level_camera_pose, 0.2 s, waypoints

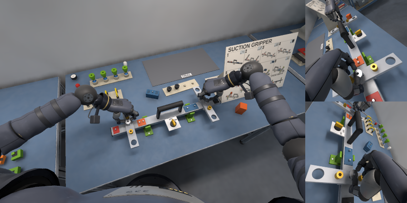R 263 589 394, -4 100 1, -100 -4 8, 8, tips 17 30 107, 18 62 109, 6 44 66, -10 42 59, -22 41 54. L -108 595 282, 11 98 -16, -95 6 -30, 9, tips 18 -28 106, 18 -61 108, 6 -44 67, -10 -41 60, -21 -40 54. Base. Head 6 57. Camera 689, 0 84 55, 100 0 0
R566647349496600501400496508008t500500500i500500500m500500500r500500500l500500500 L473649320511598484405506470009t500500500i500500500m500500500r500500500l500500500 B500500500 E500500

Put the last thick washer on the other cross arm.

R566648349496600500400496508005t500501499i500497498m500500501r500500501l501499501 L473649320511598484405506470006t500498499i500503499l501500500
